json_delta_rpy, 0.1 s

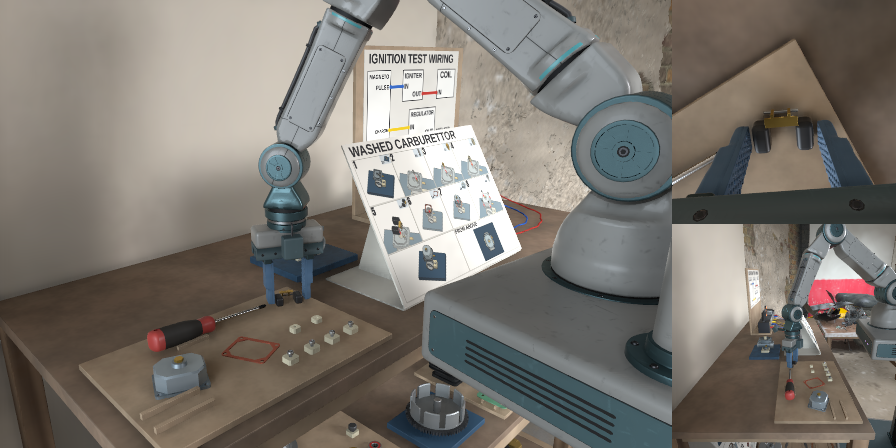R 492 204 28, 0 0 -100, -30 -95 0, 51. Base. Camera -223 633 407, 77 -57 -30, -60 -80 0

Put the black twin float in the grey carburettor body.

{"arm": {"position": {"x": -0.1, "y": -0.7, "z": 0.1}, "grip": 0.38}}
